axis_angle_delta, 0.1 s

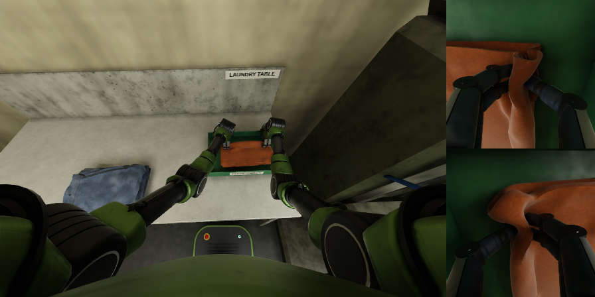R 669 -273 36, -14 -1 -99, -98 -11 14, 7, tips 0 -11 143, 12 12 145, -12 14 146. L 653 -23 36, -13 1 -99, 99 -7 -13, 7, tips 0 11 142, 12 -14 145, -12 -13 146. Base. Head 0 57. Camera 104 -1 862, 54 0 -84, 0 -100 0

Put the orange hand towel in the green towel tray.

right position: 0.1 0.0 0.0; gripper: 0.0; thumb: 0.0 1.2 -0.6; index: 0.0 -1.1 -0.5; middle: 0.0 -1.3 -0.5
left position: 0.2 0.0 0.1; rotation: 0.28 0.36 -0.89 0.1; gripper: 0.0; thumb: 0.0 -1.2 -0.5; index: 0.0 1.2 -0.5; middle: 0.0 1.2 -0.5
base: 0.0 0.0 0.0
head: 0.2 0.0
